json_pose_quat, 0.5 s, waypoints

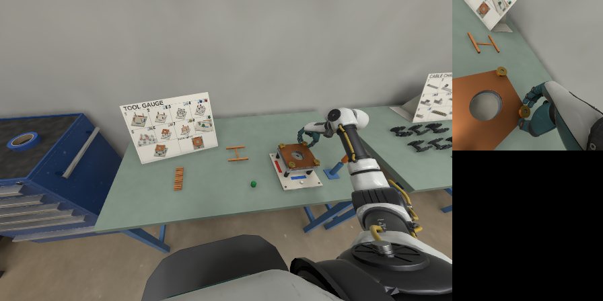R 504 -516 964, -1 -1 -100, 92 40 -1, 31, tips 15 24 125, 23 70 126, 6 69 125, -10 41 65, -21 39 59. Base. Head -12 48. Camera 73 -23 1502, 65 -14 -75, -21 -98 0
{"arm": {"position": [0.504, -0.516, 0.964], "rotation": [0.001, 0.549, 0.836, -0.007], "gripper": 0.031, "thumb": [0.015, 0.024, 0.125], "index": [0.023, 0.070, 0.126], "middle": [0.006, 0.069, 0.125], "ring": [-0.010, 0.041, 0.065], "little": [-0.021, 0.039, 0.059]}, "base": [0.000, 0.000, 0.000], "head": [-0.210, 0.838]}

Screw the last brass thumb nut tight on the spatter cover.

{"arm": {"position": [0.506, -0.515, 0.964], "rotation": [0.000, 0.367, 0.930, -0.005], "gripper": 0.030, "middle": [0.006, 0.070, 0.125], "little": [-0.021, 0.040, 0.060]}}
